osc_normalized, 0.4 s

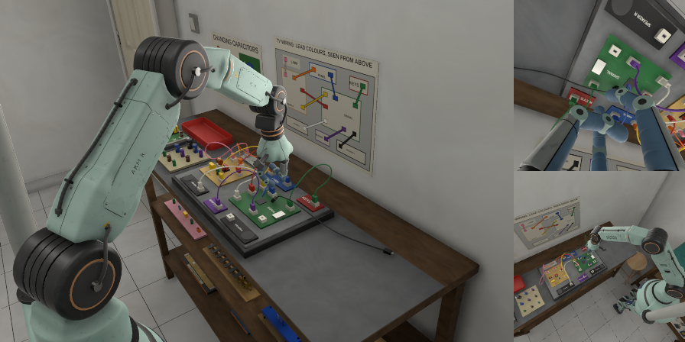R 560 258 142, 10 4 -99, 1 100 4, 28, tips 0 28 102, 17 9 147, -16 9 147. Base. Camera 0 -605 758, 43 76 -49, 84 -53 -8

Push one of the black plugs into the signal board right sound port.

[0.076, 0.139, -0.265, -0.144, 0.031, 0.357, 0.60, 0.000, 0.000, 0.000, 0.000, 0.000, 0.000, 0.000, 0.000, 0.000, 0.000, 0.000, 0.000]
